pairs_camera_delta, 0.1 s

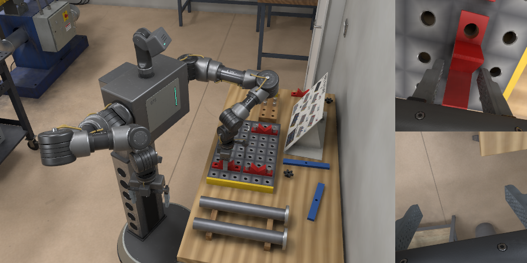R -166 247 1381, 3 77 64, 99 8 -14, 110. L 139 158 1880, 3 77 64, -24 63 -74, 45. Base. Camera 2238, -3 -77 -64

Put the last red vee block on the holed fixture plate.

R: position x=+0 y=+0 z=+0 | L: position x=+11 y=-42 z=-18 rotation rx=+0.0 ry=-0.8 rz=-0.6 | base forward=+0 left=+0 turn_left=+0.0
